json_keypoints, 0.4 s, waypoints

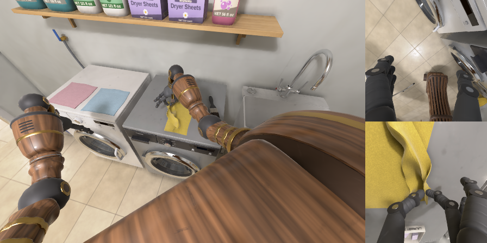R 711 -291 55, 16 18 -97, 34 91 22, 1, tips 0 -12 145, 23 77 145, 0 6 147, -23 85 142. L 699 237 90, 0 0 -100, 0 -100 0, 126, tips 0 76 145, 23 -74 147, 0 -74 147, -23 -74 147. Camera 115 -38 675, 54 -32 -78, -51 -86 0
{"right": {"points": [692.3, -311.6, 172.1, 707.5, -299.9, 53.2, 714.5, -281.1, 57.7], "thumb": [0.0, -11.9, 145.0], "index": [23.0, 77.1, 145.0], "middle": [0.0, 6.3, 147.1], "ring": [-23.0, 85.3, 142.4]}, "left": {"points": [698.8, 236.7, 210.0, 698.7, 163.6, 90.1, 698.7, 309.7, 90.0], "thumb": [0.0, 75.8, 144.9], "index": [23.0, -74.1, 146.5], "middle": [0.0, -74.1, 146.5], "ring": [-23.0, -74.1, 146.5]}}

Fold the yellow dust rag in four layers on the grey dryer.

{"right": {"points": [665.2, -379.0, 182.4, 697.3, -346.2, 71.1, 702.0, -328.1, 79.7], "thumb": [0.0, 0.0, 140.0], "index": [23.0, 77.2, 144.6], "middle": [0.0, -12.7, 138.1], "ring": [-23.0, 89.3, 139.4]}, "left": {"points": [698.9, 236.6, 209.8, 698.9, 163.5, 89.7, 698.9, 309.6, 89.8]}}
